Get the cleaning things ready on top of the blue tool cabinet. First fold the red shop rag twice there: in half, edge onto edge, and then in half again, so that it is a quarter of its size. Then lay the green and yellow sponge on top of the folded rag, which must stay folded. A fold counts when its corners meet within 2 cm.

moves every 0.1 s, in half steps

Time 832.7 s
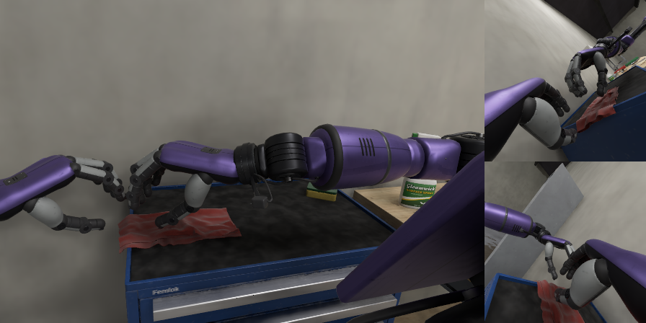C519 R448591410443581512420442516046t526546717i537618719m507618719r478619713l452622691e638553416 L418599424553564555455577454056t526459717i536377719m507377719r478376713l452373691e430599278

R478498487 L504510511500504500500
R495498493 L504502505
hold
hold
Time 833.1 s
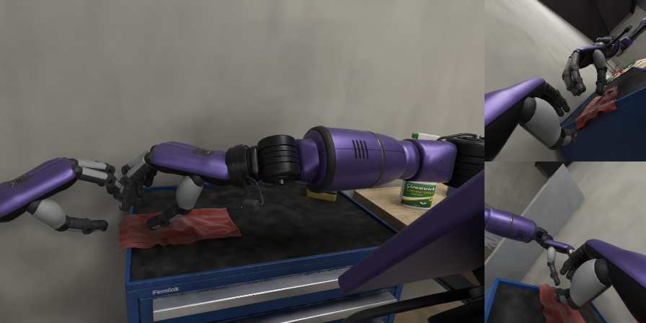C519 R445591409442581512421441516046t526546717i537618719m507618719r478619713l452622691e635554414 L419600426555564554454577456056t526459717i536377719m507377719r478376713l452373691e430599283

hold
R501498496
hold
R501498497 L501500497
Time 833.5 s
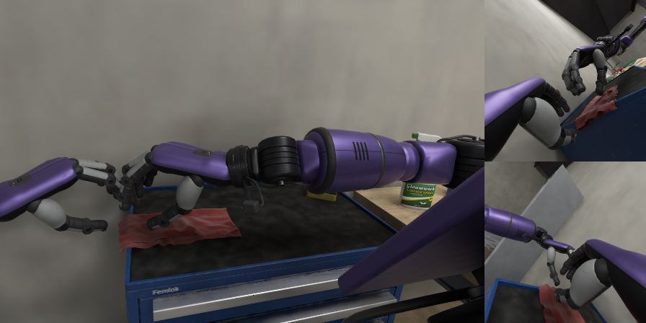C519 R445591409442580512421440516046t526546717i537618719m507618719r478619713l452622691e635554414 L419600426554564554454576455056t526459717i536377719m507377719r478376713l452373691e430599282

R501498497
hold
hold
hold
R486506492499500498500 L506514506
